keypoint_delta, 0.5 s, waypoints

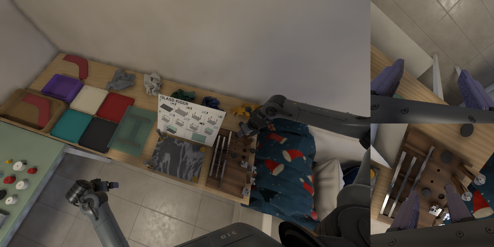R 340 767 259, 0 100 0, 93 0 36, 46. L -420 824 -37, 0 100 0, -96 0 -30, 94. Base. Head -17 68. Camera 986, 0 92 38, 100 0 0

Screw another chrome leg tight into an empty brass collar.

R585526480497501509503500490 L500500500501500500501500500 B500500500
